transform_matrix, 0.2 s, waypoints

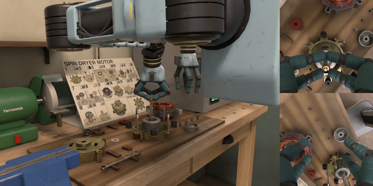R 377 -253 164, 0 -1 -100, -87 50 -1, 65, tips 19 -40 131, 19 41 131, -19 41 131, -19 -40 131. L 415 -87 140, 22 -26 -94, -78 -63 0, 0, tips 19 6 108, 19 -7 109, -19 -12 110, -19 11 109. Base. Camera -135 573 318, 67 -72 -18, -74 -68 0
right matrix: -0.500 -0.866 0.001 0.377 -0.866 0.500 -0.009 -0.253 0.007 -0.006 -1.000 0.164; gripper: 0.065; thumb: 0.019 -0.040 0.131; index: 0.019 0.041 0.131; middle: -0.019 0.041 0.131; ring: -0.019 -0.040 0.131
left matrix: 0.588 -0.780 0.215 0.415 -0.734 -0.626 -0.265 -0.087 0.341 -0.002 -0.940 0.140; gripper: 0.000; thumb: 0.019 0.006 0.108; index: 0.019 -0.007 0.109; middle: -0.019 -0.012 0.110; ring: -0.019 0.011 0.109
base: 0.000 0.000 0.000

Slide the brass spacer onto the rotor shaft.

right matrix: -0.499 -0.866 0.001 0.377 -0.866 0.499 -0.010 -0.253 0.008 -0.006 -1.000 0.164; thumb: 0.019 -0.041 0.131; middle: -0.019 0.040 0.131; ring: -0.019 -0.041 0.131
left matrix: 0.587 -0.780 0.215 0.415 -0.734 -0.626 -0.265 -0.088 0.341 -0.002 -0.940 0.132; thumb: 0.019 0.004 0.108; index: 0.019 -0.006 0.107; middle: -0.019 -0.009 0.108; ring: -0.019 0.008 0.108
